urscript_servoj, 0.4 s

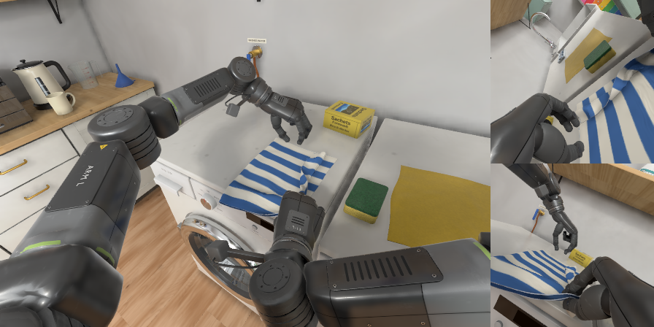R joints 104 -10 -110 110 -164 94 -55, 435 198 27, 53 32 -79, 80 11 59, 0, tips 14 39 125, 24 50 126, 7 51 126, -10 43 56, -22 42 51. L joints 103 47 -91 55 135 -69 -82, 650 296 58, 23 -14 -96, -18 97 -18, 22, tips 15 -28 124, 23 -65 126, 6 -65 125, -10 -40 66, -21 -39 60. Torso joints 184. Head 36 32. Camera 149 56 426, 59 50 -63, 58 -81 -10
servoj([1.8227, -0.1797, -1.9145, 1.9266, -2.8623, 1.6376, -0.9611]) # right
rq_move(255) # right
set_thumb([0.014, 0.039, 0.125]) # right
set_index([0.024, 0.050, 0.126]) # right
set_middle([0.007, 0.051, 0.126]) # right
set_ring([-0.010, 0.043, 0.056]) # right
set_little([-0.022, 0.042, 0.051]) # right
servoj([1.7953, 0.8166, -1.5957, 0.9601, 2.3544, -1.1959, -1.4279]) # left
rq_move(197) # left
set_thumb([0.015, -0.028, 0.124]) # left
set_index([0.023, -0.065, 0.126]) # left
set_middle([0.006, -0.065, 0.125]) # left
set_ring([-0.010, -0.040, 0.066]) # left
set_little([-0.021, -0.039, 0.060]) # left
set_torso([0.184])
set_head([0.6335, 0.5524])

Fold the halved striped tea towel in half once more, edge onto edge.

set_thumb([0.017, 0.061, 0.117]) # right
set_index([0.021, 0.040, 0.122]) # right
set_middle([0.006, 0.041, 0.121]) # right
set_little([-0.022, 0.042, 0.050]) # right
servoj([1.7943, 0.8076, -1.5934, 0.9525, 2.3463, -1.1948, -1.4376]) # left
set_ring([-0.010, -0.040, 0.067]) # left
set_head([0.6325, 0.5524])
